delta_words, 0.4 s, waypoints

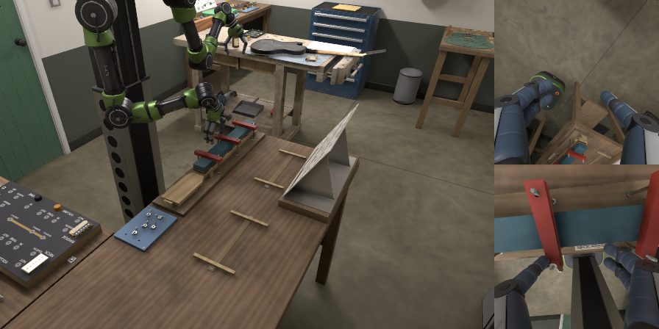R -127 807 1383, -2 100 -1, -47 -2 -88, 82, tips 0 -51 145, 12 48 147, -12 48 147. L -55 640 2073, 0 100 0, 100 0 2, 71, tips 0 45 145, 12 -43 146, -12 -44 146. Base. Camera 1787, 1 57 82, 100 -2 0

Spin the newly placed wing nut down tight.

R left 8 down 1 away 11 tipaway 0 open 2t500498501i500499499m500500500 L left 1 tipaway 0t500501499i500500500m500500500 B499501500
